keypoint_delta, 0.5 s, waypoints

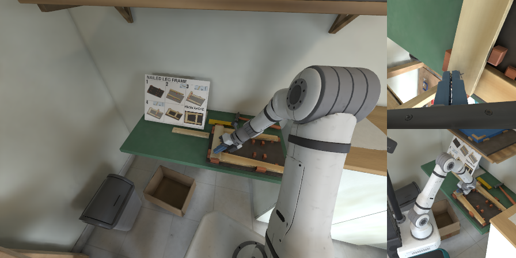R 121 623 423, -63 78 0, 77 62 13, 2. Base. Head 29 47. Camera 1508, 0 73 68, 100 0 0

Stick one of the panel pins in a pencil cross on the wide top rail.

R499478508504505500498499498 B500500500 E501500
